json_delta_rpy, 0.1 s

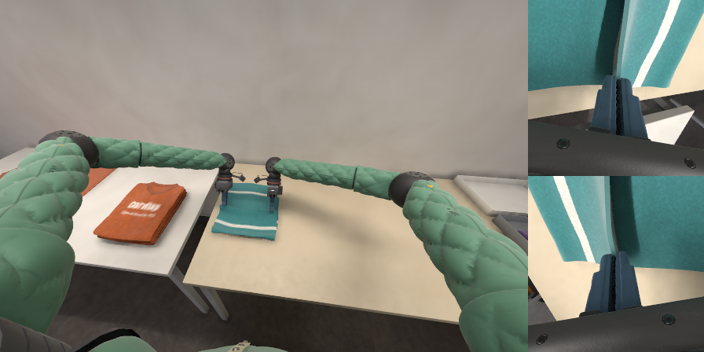R 694 48 58, -51 -1 -86, 86 1 -51, 3. L 694 286 59, -50 0 -87, -87 0 50, 3. Base. Camera 150 14 745, 75 10 -66, 13 -99 0

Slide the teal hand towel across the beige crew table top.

{"right": {"position": {"x": 2.7, "y": 0.1, "z": -4.1}, "rotation": {"roll": -0.2, "pitch": 0.9, "yaw": 0.0}, "grip": 0.00}, "left": {"position": {"x": 3.2, "y": 0.7, "z": -4.3}, "rotation": {"roll": 0.1, "pitch": 1.1, "yaw": -0.2}, "grip": 0.04}}
